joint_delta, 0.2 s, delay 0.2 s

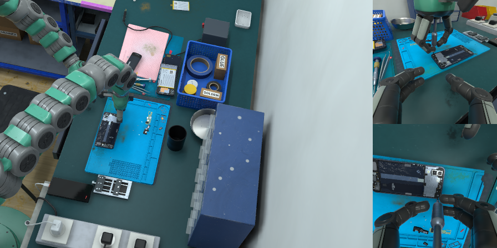R joints -10 23 -15 7 11 27 -37, 677 182 40, -1 1 -100, 27 96 0, 17, tips 0 -18 129, 12 16 131, -12 17 131. L joints 17 15 30 26 21 14 -43, 611 279 51, 47 -72 -51, -84 -54 0, 40, tips 0 29 145, 12 -28 146, -12 -28 147. Camera 455 -762 1531, 26 48 -84, 95 -29 13

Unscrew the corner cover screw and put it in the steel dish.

R434496541512473492829501t500499501i500500500m500501499 L500500500500500500500501t500500500i500500500m500500500
